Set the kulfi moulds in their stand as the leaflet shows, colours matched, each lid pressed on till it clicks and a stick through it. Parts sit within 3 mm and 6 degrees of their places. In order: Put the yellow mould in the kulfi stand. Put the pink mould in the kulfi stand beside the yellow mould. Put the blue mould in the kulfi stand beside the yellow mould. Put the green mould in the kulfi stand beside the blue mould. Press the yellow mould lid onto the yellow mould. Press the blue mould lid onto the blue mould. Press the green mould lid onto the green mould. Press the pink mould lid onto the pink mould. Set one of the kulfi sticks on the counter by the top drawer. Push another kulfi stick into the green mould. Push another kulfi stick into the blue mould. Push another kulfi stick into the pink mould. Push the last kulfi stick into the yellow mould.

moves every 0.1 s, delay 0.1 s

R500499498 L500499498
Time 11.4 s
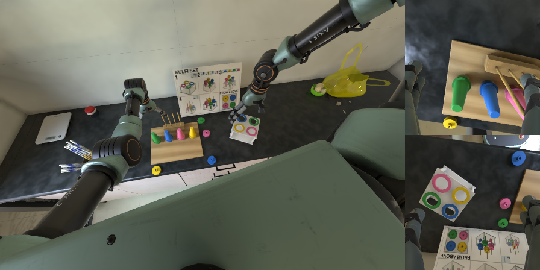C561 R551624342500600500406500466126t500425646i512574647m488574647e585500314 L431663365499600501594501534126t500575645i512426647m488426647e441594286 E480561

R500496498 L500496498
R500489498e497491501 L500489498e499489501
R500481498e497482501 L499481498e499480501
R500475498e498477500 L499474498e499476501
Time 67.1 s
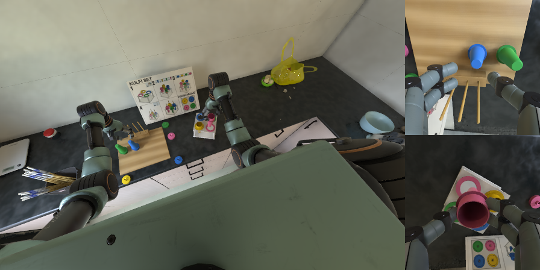C561 R515658365495600499409495459033t500474645i512525647m488524647e543621294 L394670340506600500406506467039t500529646i512472647m488472646e421613264 E480561

R501501499 L500503499499500503500
hold
hold
hold
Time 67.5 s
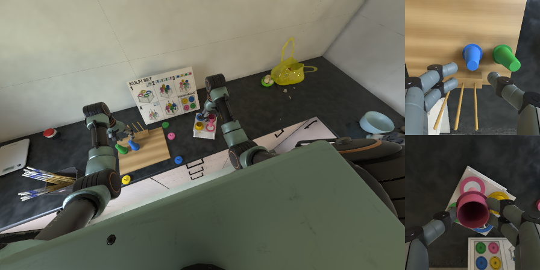C561 R515659365499600500409500459033t500474645i512525647m488524647e541621293 L394672340501600499406501467039t500529646i512472647m488472646e423613265 E480561

R500500499 L501500498
R500502499 L501503498
R500504499 L500504499
R501505499 L500504499
R501505499 L500505499
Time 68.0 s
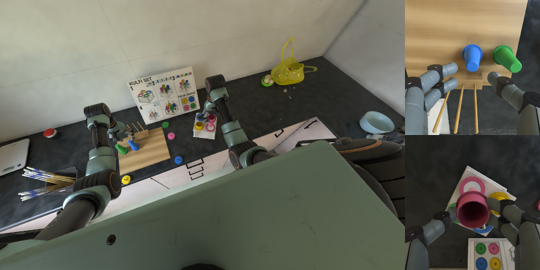C561 R515660365499600500409500459033t500474645i512525647m488524647e541621293 L394674340501600499406501467039t500529646i512472647m488472646e423613265 E480561

R501505499 L501505499
R500504499 L501504499
R500504499 L500504499500499500500
R501505498 L500505499
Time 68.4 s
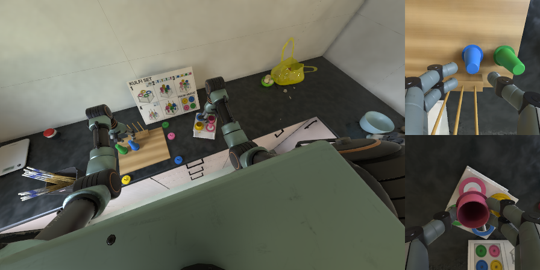C561 R515663365499600500409499459033t500474645i512525647m488524647e542621293 L394677340501600499406501467039t500529646i512472647m488472646e422612265 E480561

R501505498 L500504500
R501505499501501500500 L501504499
R501505499 L501504499
R500505499 L501505498
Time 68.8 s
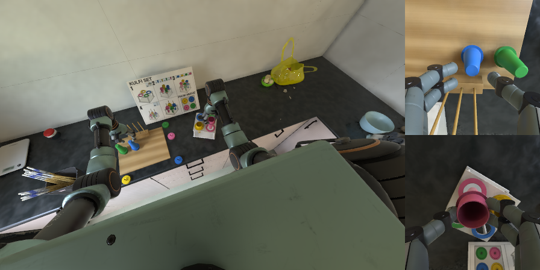C561 R515665365499600501409500459033t500474645i512525647m488524647e542622292 L393679340501600499406501466039t500529646i512472647m488472646e422612266 E480561

R500504499 L500504499
R501504499 L500505498
R501505499 L500504499
R501505499 L500504499
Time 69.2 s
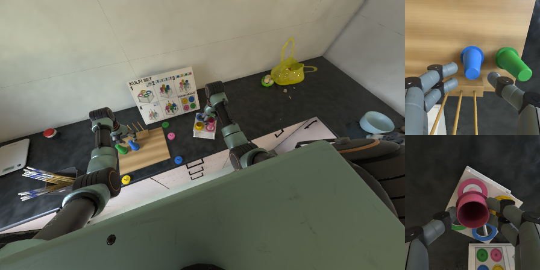C561 R515668365499600501409500459033t500474645i512525647m488524647e542622292 L393681340501600499406501466039t500529646i512472647m488472646e422612266 E480561

R501504499 L501504499
R501504499 L501504499
R500504499 L501505499
R500505498 L500504499
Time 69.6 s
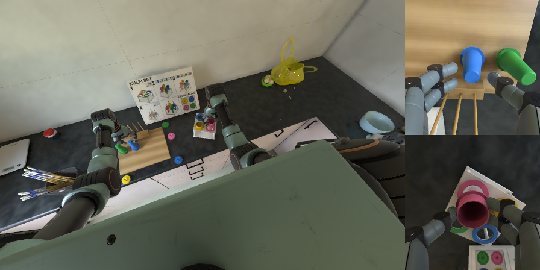C561 R515671365499600501409500459033t500474645i512525647m488524647e542622291 L393684340501600499406501466039t500529646i512472647m488472646e422611267 E480561

R501505498 L500504498
R501504499 L500504498
R500504500 L501504499
R500504499 L501504499
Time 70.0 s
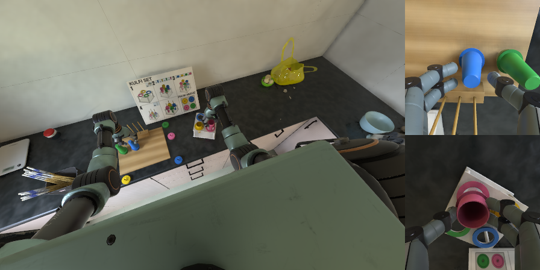C561 R515673365499600501409500459033t500474645i512525647m488524647e543622291 L393686340501600499406501466039t500529646i512472647m488472646e422611267 E480561

R501504499 L501505499
R501505499 L501504499
R501505499 L501504499
R500504499 L501503498
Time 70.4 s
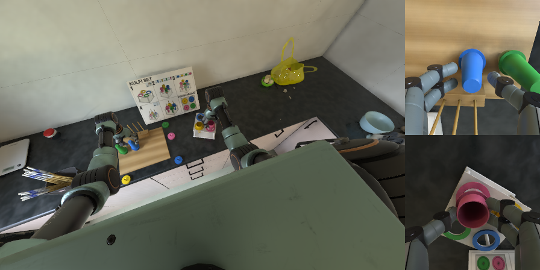C561 R515676365499600501409500459033t500474645i512525647m488524647e543623291 L394689340501600499406501466039t500529646i512472647m488472646e422610268 E480561

R500504499
R500505499
R500505499
R501505499
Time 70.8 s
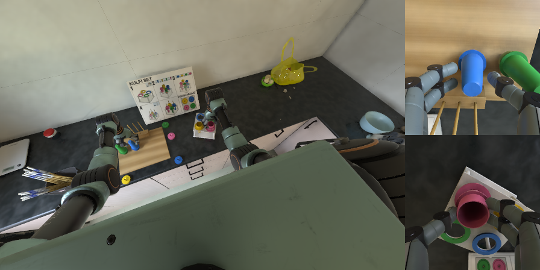C561 R515678365499600501409500459033t500474645i512525647m488524647e543623291 L394690340501600499406501466039t500529646i512472647m488472646e422610268 E480561

R501504499
R501504499
R500505499
R500504499
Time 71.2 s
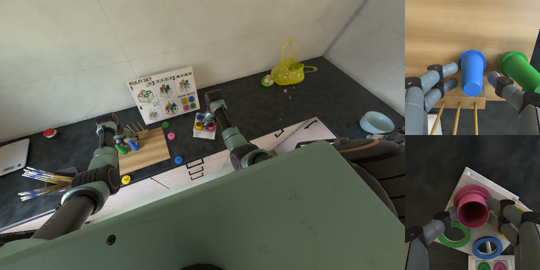C561 R515681365499600501409500459033t500474645i512525647m488524647e543623291 L394690340501600499406501466039t500529646i512472647m488472646e422610268 E480561

R501502499
R501501499
hold
R500500498
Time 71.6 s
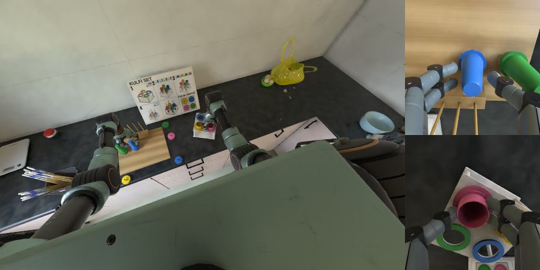C561 R515682365499600501409500459033t500474645i512525647m488524647e543623291 L394690340501600499406501466039t500529646i512472647m488472646e422610268 E480561

R500501499
hold
R500500499
R501501499
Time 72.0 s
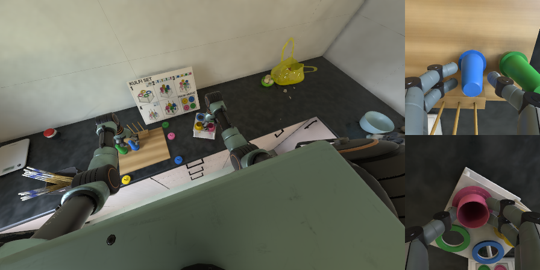C561 R515683365499600501409500459033t500474645i512524647m488523647e543623291 L394690340501600499406501466039t500529646i512472647m488472646e422610268 E480561

hold
R500499499
hold
hold
R501499499
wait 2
Rt500509498i500493499m500494499 Lt500494500i500505500m500505500
Rt500502500i500498500m500498500
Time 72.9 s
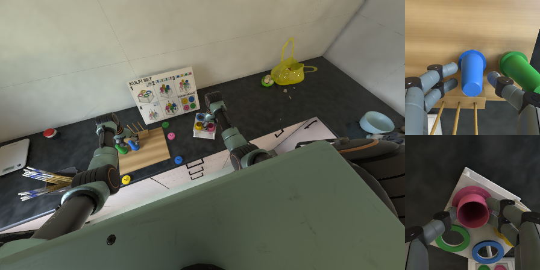C561 R515683365499600501409500459033t500474646i512524647m488523647e543623291 L394690340501600499406501466039t500529646i512472647m488472646e422610268 E480561

Rt500499500i500501500m500501500 Lt500494500i500505500
Rt500498500i500502500m500502500 Lt500494500i500505500m500505500
Rt500497500i500503500m500503500 Lt500494500i500505500
Rt500496500i500505500m500505500 Lt500494500i500505500m500505500
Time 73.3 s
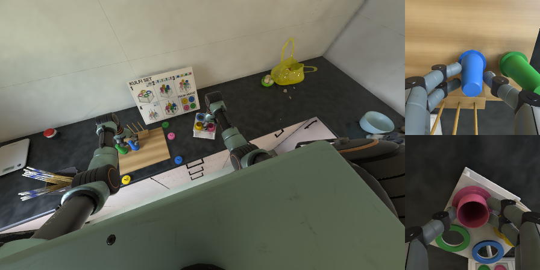C561 R515682365499600501409500459038t500471646i512527647m488525647e543623291 L394690340501600499406501466025t500521646i512479647m488479646e422610268 E480561

Rt500492500i500508500m500509500 Lt500499500i500501500m500505500
Rt500494500 Lm500505500
Lt500495498i500504498m500501499
Lt500491497i500506498m500502499
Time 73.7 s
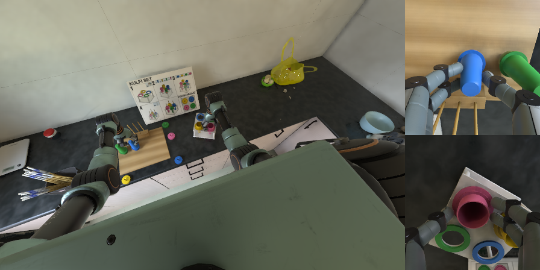C561 R515683365499600501409500459051t500465646i512533647m488533647e543623291 L394690340501600499406501466022t500520646i512479647m488482647e422610268 E480561

Lt500491497
Lm500504499
Li500506499
Li500507498
hold
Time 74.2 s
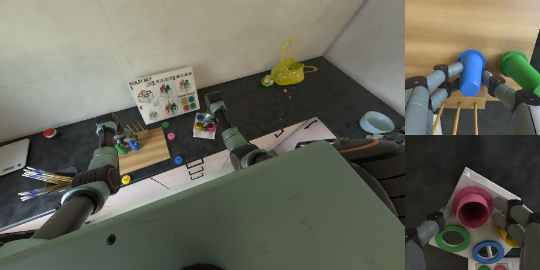C561 R515683365499600501409500459053t500464646i512535647m488535647e543623291 L394690340501600499406501466020t500518646i512480647m488481647e422610268 E480561

hold
R500495499500500501500 L501495498
R500491499 L501490498500500499500t500492497
R501487499499500502500 L501486499501500498500m500505498
R501484498499500503500 L502483499501500497500
